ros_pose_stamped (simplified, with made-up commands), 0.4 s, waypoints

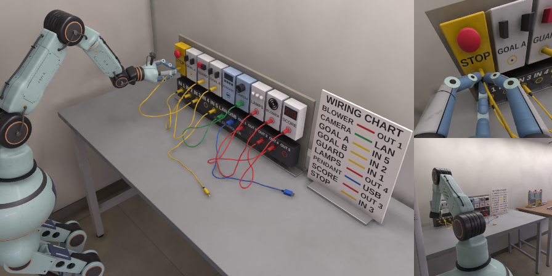R 681 144 185, 99 -6 -16, -15 -71 -69, 5, tips 0 -12 147, 8 6 147, -9 5 146. Base. Camera -138 -1333 1044, 45 67 -59, 83 -56 -1
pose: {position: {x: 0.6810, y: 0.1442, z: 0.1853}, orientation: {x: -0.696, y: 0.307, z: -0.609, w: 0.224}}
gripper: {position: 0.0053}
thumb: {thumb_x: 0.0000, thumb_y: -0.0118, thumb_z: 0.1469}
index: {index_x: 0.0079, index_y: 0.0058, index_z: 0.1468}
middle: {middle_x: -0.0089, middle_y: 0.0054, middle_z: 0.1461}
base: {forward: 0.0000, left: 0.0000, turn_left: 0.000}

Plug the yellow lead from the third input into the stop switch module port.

pose: {position: {x: 0.6819, y: 0.1436, z: 0.1844}, orientation: {x: -0.696, y: 0.307, z: -0.609, w: 0.224}}
gripper: {position: 0.0195}
thumb: {thumb_x: 0.0000, thumb_y: -0.0217, thumb_z: 0.1465}
index: {index_x: 0.0178, index_y: 0.0112, index_z: 0.1463}
middle: {middle_x: -0.0182, middle_y: 0.0107, middle_z: 0.1461}
base: {forward: -0.0002, left: 0.0000, turn_left: 0.000}
